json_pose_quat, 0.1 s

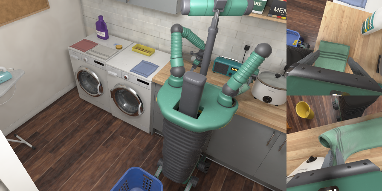R 418 -268 1098, 0 -6 -100, -2 100 -6, 14. L 410 197 1052, -1 26 -97, 100 2 0, 110. Base. Camera -1240 -323 2205, 64 40 -66, 54 -84 1
{"right": {"position": [0.418, -0.268, 1.098], "rotation": [0.001, -0.012, 0.999, -0.032], "gripper": 0.014}, "left": {"position": [0.410, 0.197, 1.052], "rotation": [0.095, -0.695, -0.707, -0.090], "gripper": 0.110}, "base": [0.000, 0.000, 0.000]}

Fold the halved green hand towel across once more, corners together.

{"right": {"position": [0.417, -0.259, 1.149], "rotation": [-0.003, -0.003, 0.998, -0.059], "gripper": 0.009}, "left": {"position": [0.410, 0.196, 1.052], "rotation": [0.094, -0.695, -0.707, -0.091]}}
